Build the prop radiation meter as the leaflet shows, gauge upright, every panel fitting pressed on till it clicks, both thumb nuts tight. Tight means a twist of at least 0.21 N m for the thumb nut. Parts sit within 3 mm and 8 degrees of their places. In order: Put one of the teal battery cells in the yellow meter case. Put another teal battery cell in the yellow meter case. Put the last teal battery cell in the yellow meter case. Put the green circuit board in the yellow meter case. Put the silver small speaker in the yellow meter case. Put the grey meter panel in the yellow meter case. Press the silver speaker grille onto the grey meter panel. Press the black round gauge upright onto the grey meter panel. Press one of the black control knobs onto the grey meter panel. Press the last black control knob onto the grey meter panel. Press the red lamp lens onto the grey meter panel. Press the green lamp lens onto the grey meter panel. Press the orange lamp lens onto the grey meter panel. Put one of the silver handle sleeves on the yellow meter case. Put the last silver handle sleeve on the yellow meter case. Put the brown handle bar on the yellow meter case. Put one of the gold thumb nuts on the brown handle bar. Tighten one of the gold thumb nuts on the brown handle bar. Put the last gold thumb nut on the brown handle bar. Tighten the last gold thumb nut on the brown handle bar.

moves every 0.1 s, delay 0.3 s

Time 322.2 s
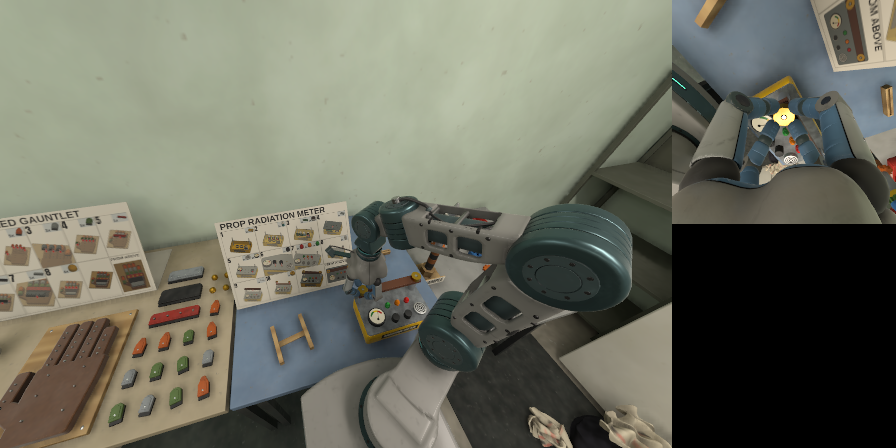C543 R519645337500600500591500542024t500479657i522500657m500522657r478500657e567552290

R500504500500536500500
hold
R500504500500502500500
hold
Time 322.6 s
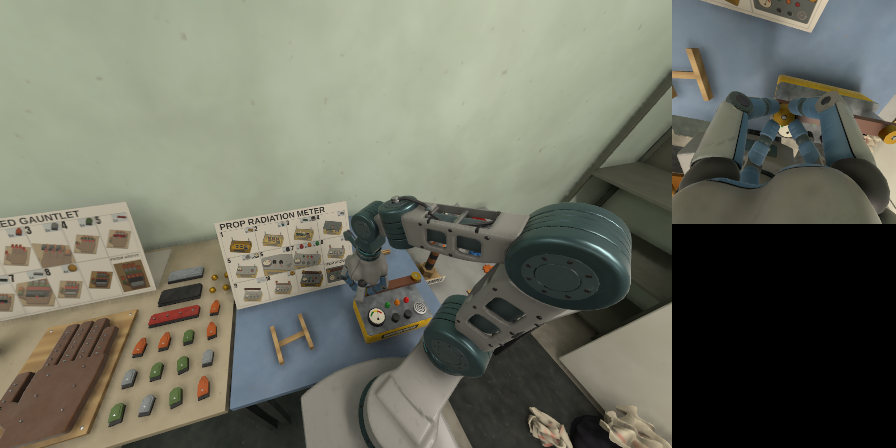C543 R519645337500600500593500462024t500479657i522500657m500522657r478500657e566552290

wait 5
R500502499t500504498i494500497m500493497r506500497
R500501499500496500500t500501500i499500500m500499500r501500500
R500501500500477500500t500498500i502500500m500502500r498500500
R500502500500457500500t500496500i504500500m500504500r496500500
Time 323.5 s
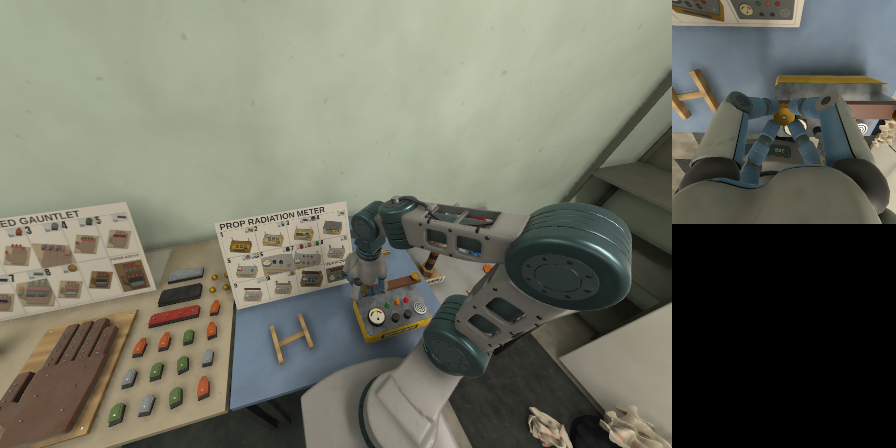C543 R519645337500600500587500452024t500479657i522500657m500522657r478500657e566552290

R500504500500447500500t500492500i508500500m500508500r491500500
R500505500500444500500t500493500m500507500r494500500
R501505500500444500500i504500500
R501506500500444500500
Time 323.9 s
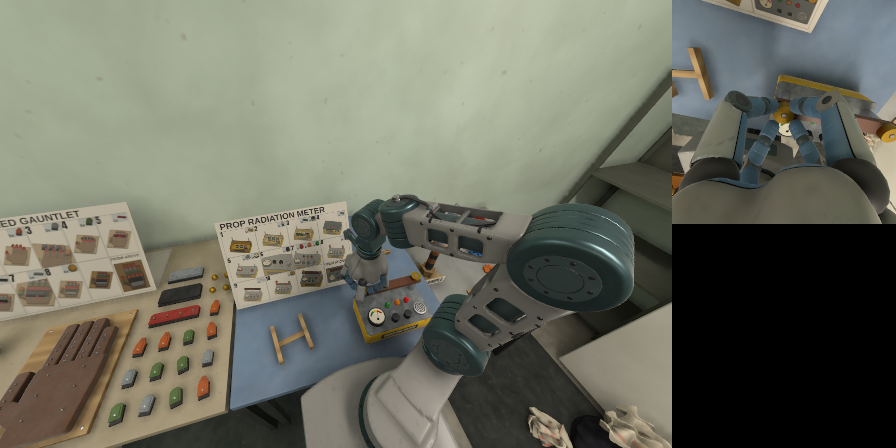C543 R519643337500600500598500481029t500476658i524500657m500524658r476500657e567552290

R500506500500444500500
R500505500500444500500
R500504500500444500500r499500501
R500504500500444500500
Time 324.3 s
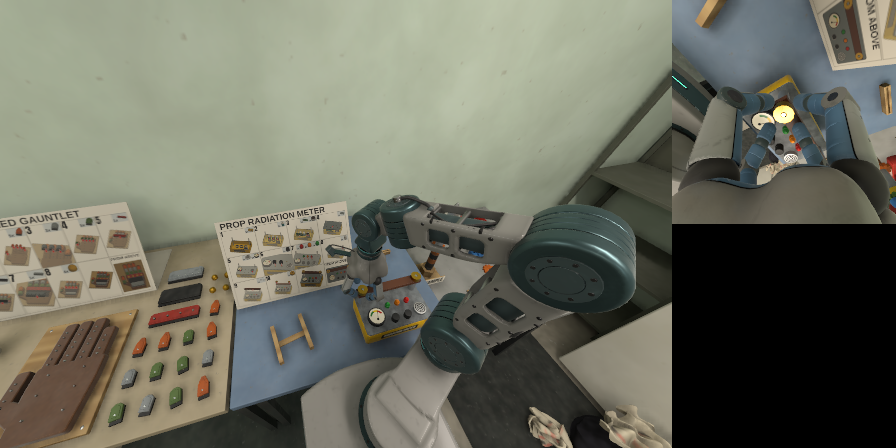C543 R519644337500600500581500559042t500469658i530500658m500531658r470500657e567552290

R499505500500444500500
R499505500500444500500
R499505500500444500500
R500505500500444499500
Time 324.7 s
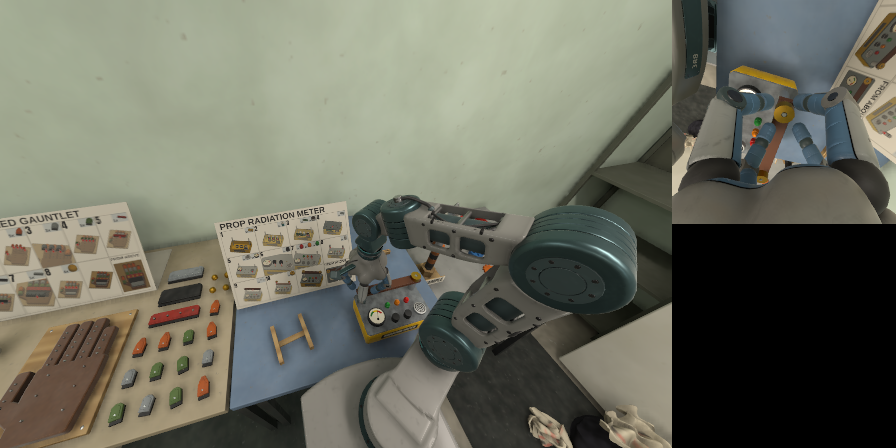C543 R519643337500600500512500599043t500469658i530500657m500531658r469500658e567552290

R500505500500444499500
R500505500500444500500
R500505500500444500500
R500505500500444500500
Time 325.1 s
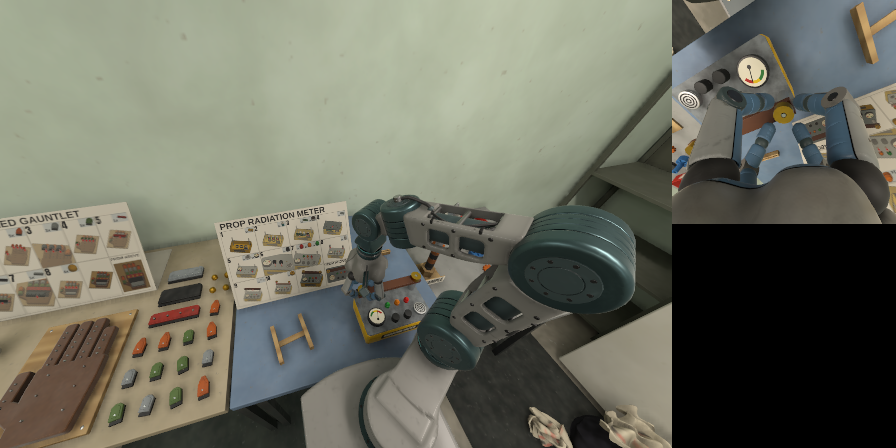C543 R519643337500600500435500576043t500469658i530500657m500531658r469500658e567552290

R499505500500444500500
R499505500500444500500
R500505500501444500500
R500505500501444500500
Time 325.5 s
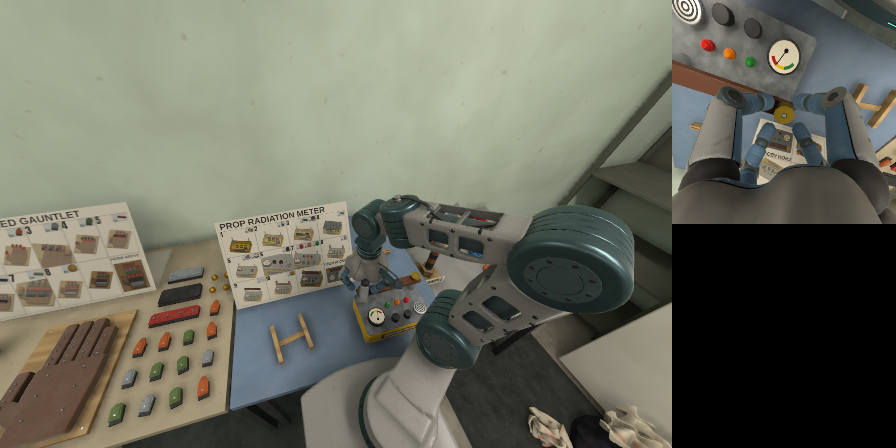C543 R519643337500600500400500504043t500469658i530500657m500531658r469500658e567552290

R500505500500444500500
R500505500500447500500
R500506500500466500500
R500507500
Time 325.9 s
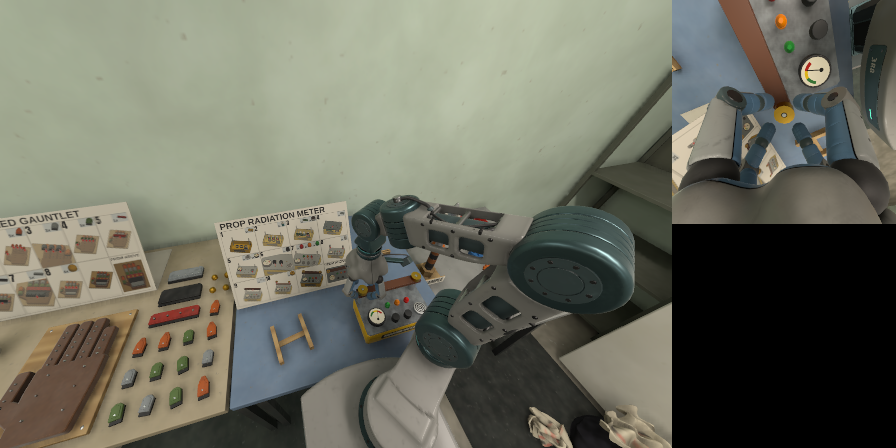C543 R519643337500600500429500430043t500469658i530500657m500531658r469500658e567552290

R500507500
hold
hold
hold
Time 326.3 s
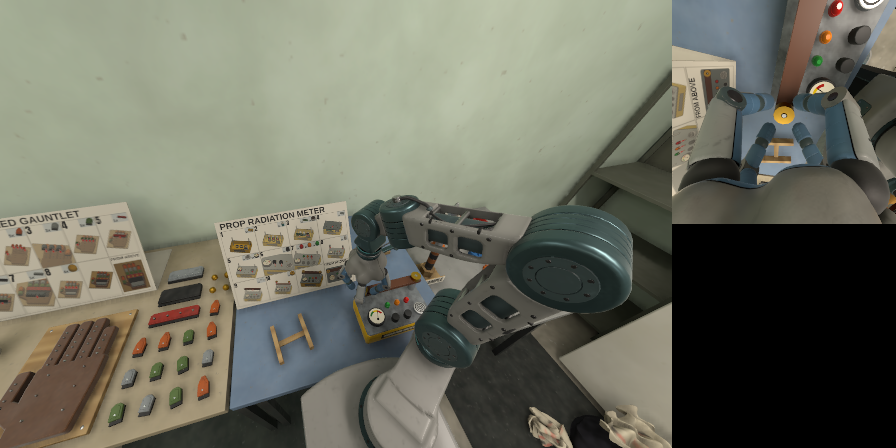C543 R519644337500600500472500404043t500469658i530500657m500531658r469500658e566552290

hold
R500506500
hold
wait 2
Rt500506500i495500500m500494500r506500500
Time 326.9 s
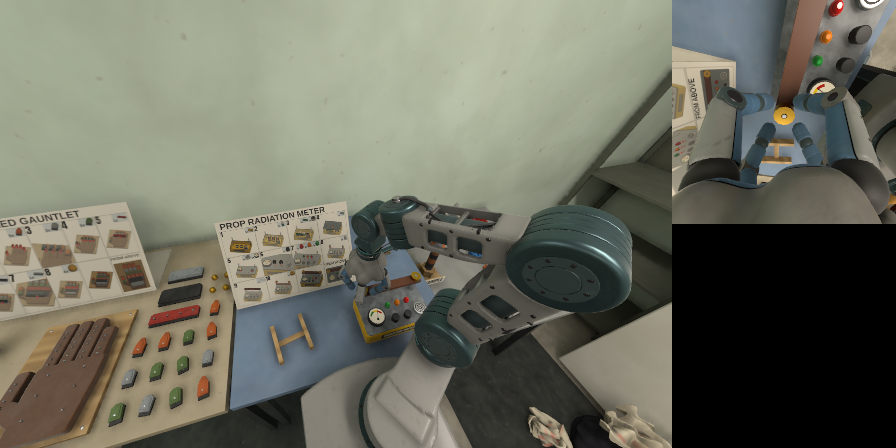C543 R519644337500600500472500404043t500469658i530500657m500531658r469500658e566552290

hold
R500506500t500506500i495500500m500494500r506500500
Rt500506500i495500500m500494500r506500500
R500505500t500506500i495500500m500494500r506500500
Rt500503500i495500500m500494500r506500500
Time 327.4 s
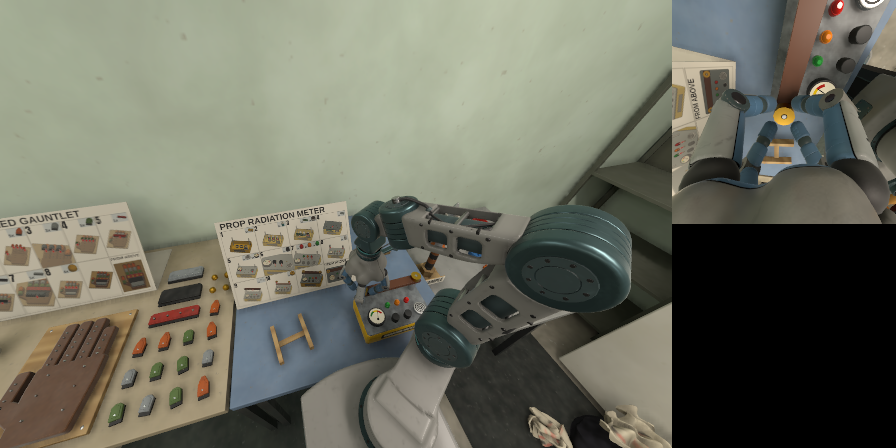C543 R519644337500600500472500404033t500474658i526500657m500526658r474500658e566552290

Rt500503499i498500499m500497499r503500499
Rt500506497i493500497m500492496r508500496
Rt500509495i489500494m500488493r512500493
R500505500i488500494m500487493r513500493
Rm500488494r512500494
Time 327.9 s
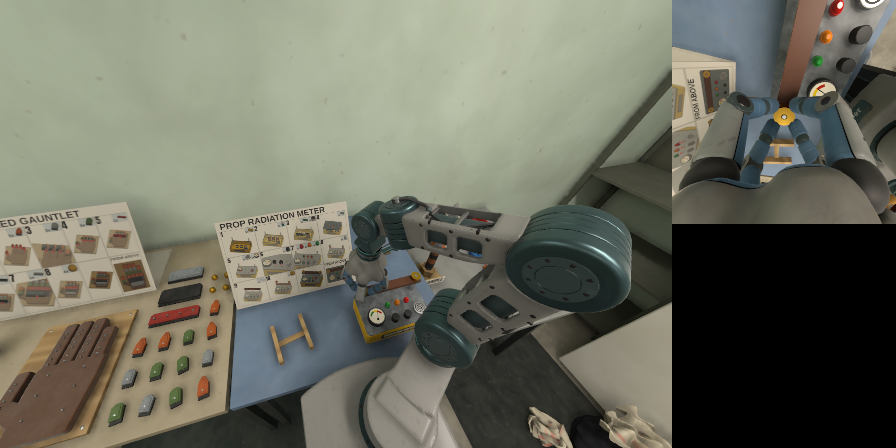C543 R519645337500600500472500404026t500478658i523500658m500523659r478500659e566552290

hold
Ri489500495
hold
R500504500500511500500
R500504500500531500500
R500504500500545500500
R500504500500550500500
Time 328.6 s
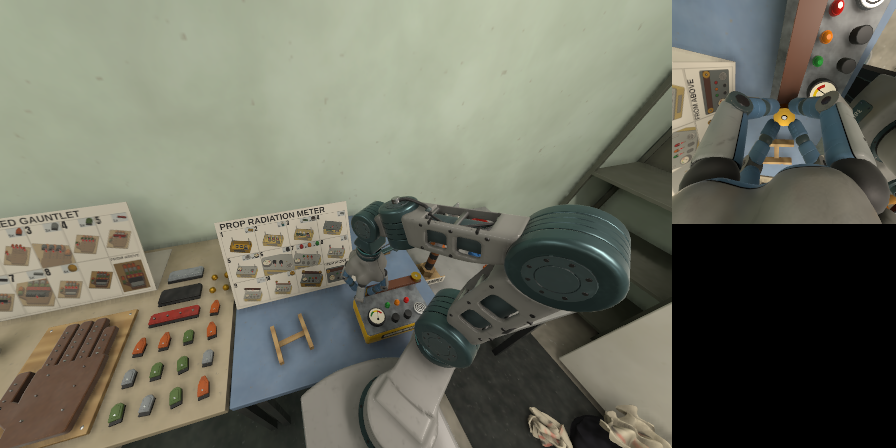C543 R519645337500600500472500404024t500479657i522500657m500522657r479500657e566552290

R500504500500551500500
R500504500500552500500
R500504500500551500500
R500504500500551500500e500498502
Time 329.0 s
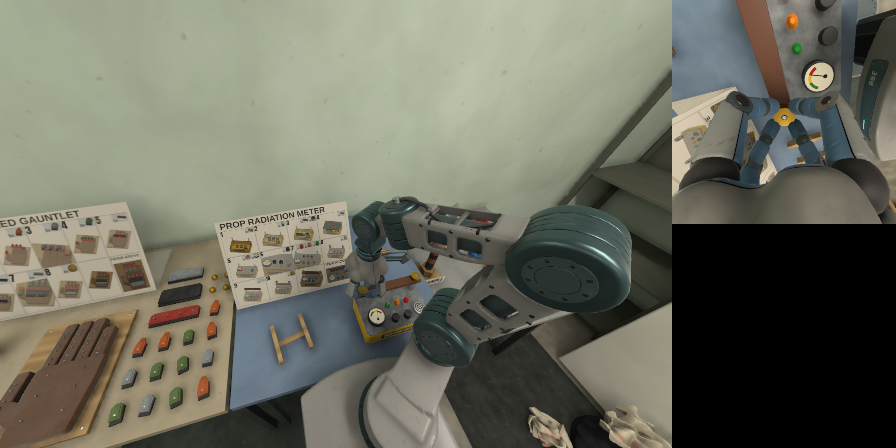C543 R519645337500600500425500434024t500479657i522500657m500522657r479500657e566552290

R499504500500551500500e499497502
R500504500500551500500
R500504500499551500500
R500504500500552500500
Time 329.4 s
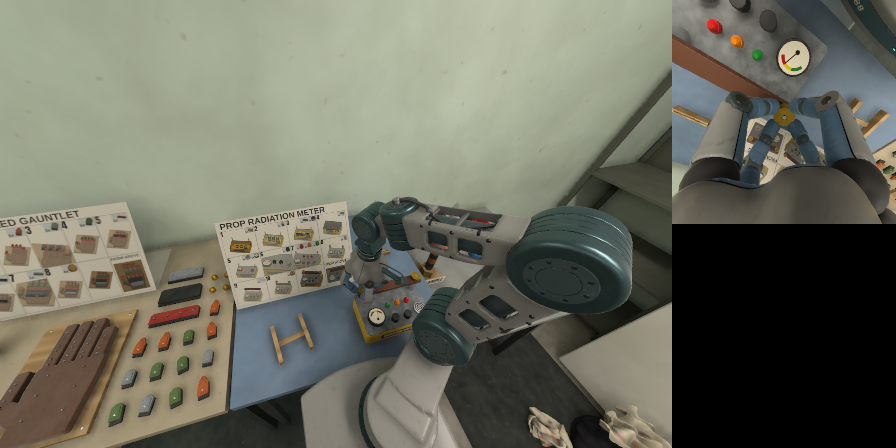C543 R519645337500600500400500503024t500479657i522500657m500522657r479500657e567552290

R500504500500552500500
R499504500500551500500
R499504500500551500500
R500504500500551500500
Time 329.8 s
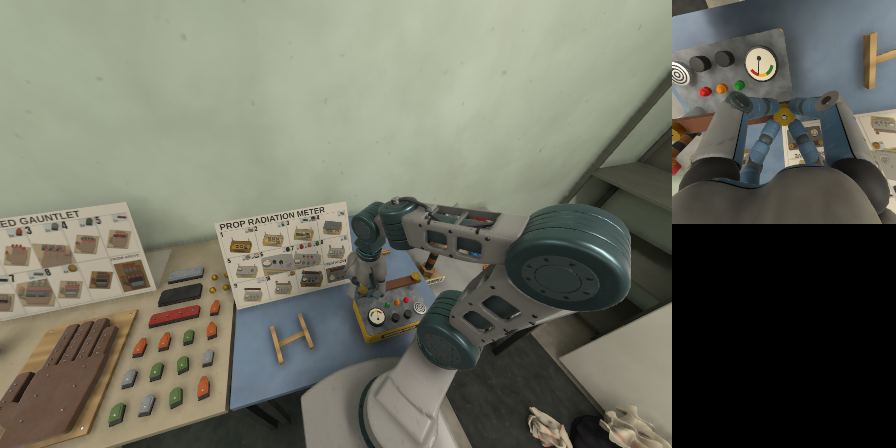C543 R519645337500600500429500571024t500479657i522500657m500522657r479500657e566552290

R500504500500551501500
R500504500500551501500
R500504501500540500500
R500504501500520500500
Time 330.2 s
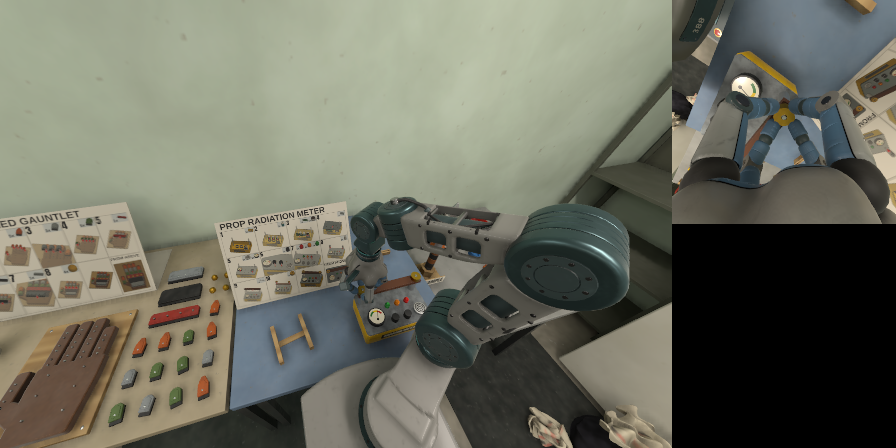C543 R519645337501600500497500600024t500479657i522500657m500522657r479500657e566552290

hold
hold
Rt500510496i487500494m500487494r514500493
R500504500500502500500t500515493i479500489m500479489r522500488
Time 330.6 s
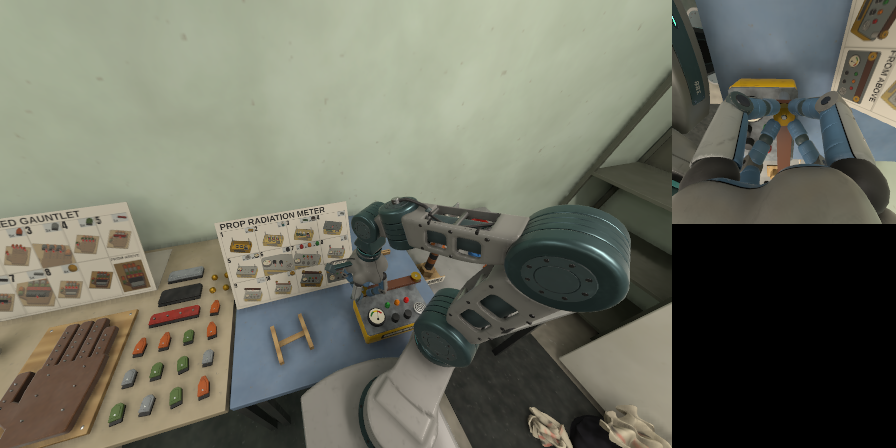C543 R519645337500600500549500587022t500479657i521500657m500521657r480500657e566552290

R500504501500515500500t500516492i477500488m500477488r524500487
R499505501500529500500t500516492m500476487
R500505501500537500500
R500505501500538500500
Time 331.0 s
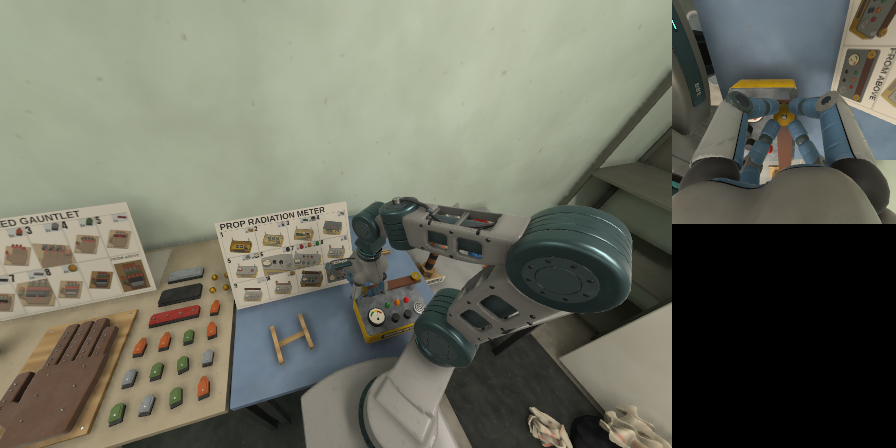C543 R519645337500600500551500586023t500479657i522500657m500521657r479500657e567552290

R500505501500538500500
R500505501500536500500
R500504501500523500500
hold
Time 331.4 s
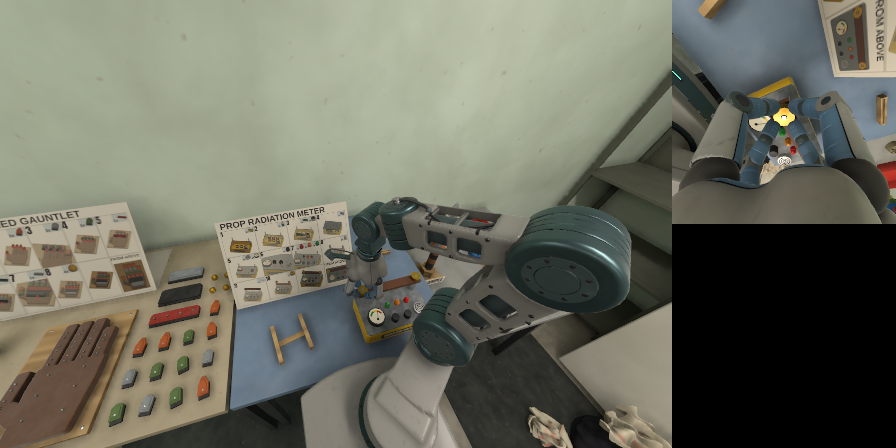C543 R519645337500600500585500553023t500479657i521500657m500521657r479500657e566552290

hold
hold
R500505501500515500500
R500505500500531500500
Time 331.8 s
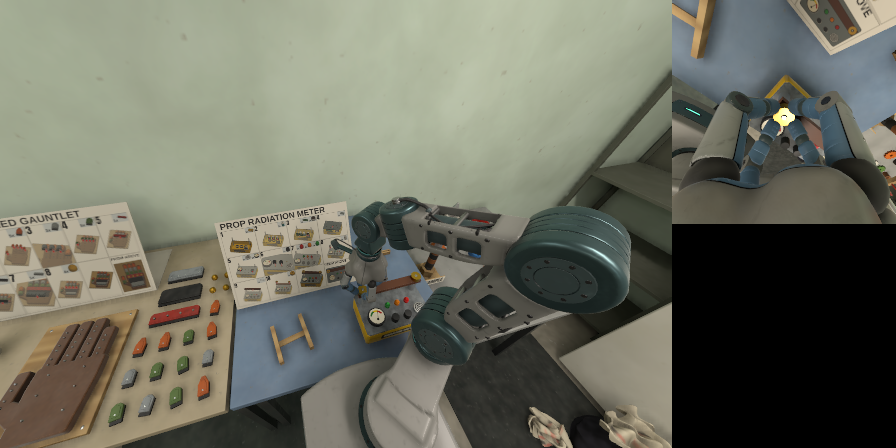C543 R519645337500600500598500522023t500479657i521500657m500521657r479500657e566553290

R500505500500538500500
R500505500500535499500
R500505500500522499500
R500505500500509500500
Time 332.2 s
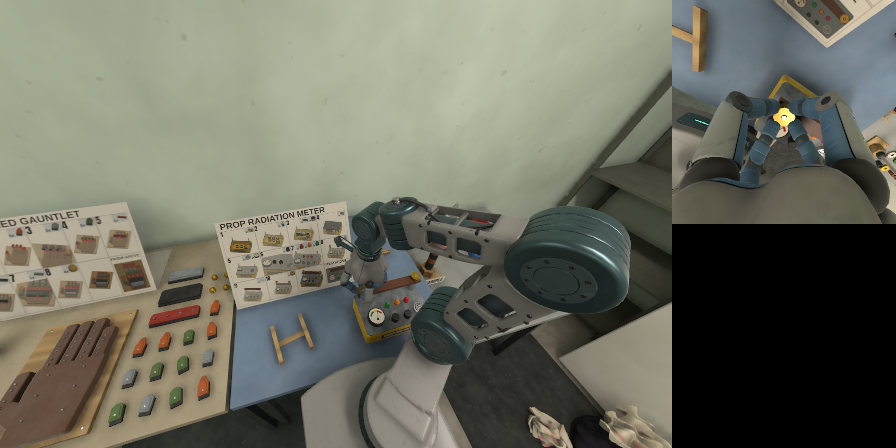C543 R519645337500600500600500500023t500479657i521500657m500521657r479500657e566553290

hold
hold
R500504500500510500500
R500504500500518500500
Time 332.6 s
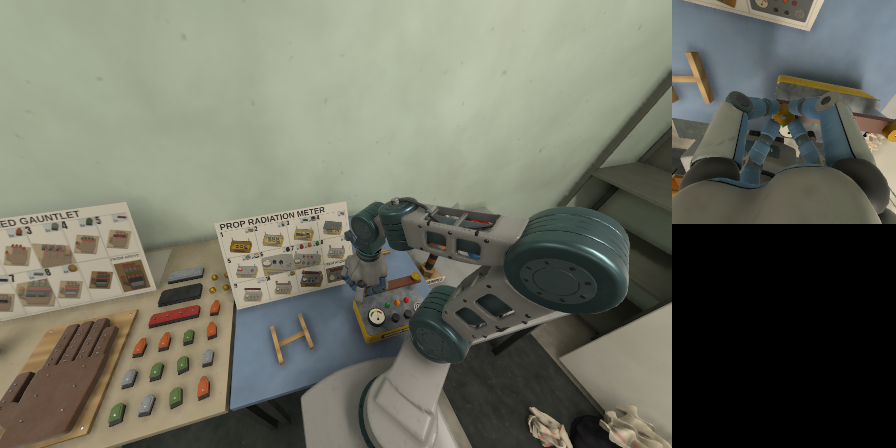C543 R519645336500600500595500468023t500479657i521500657m500521657r479500657e566553290

R500504500500515500500
hold
hold
hold
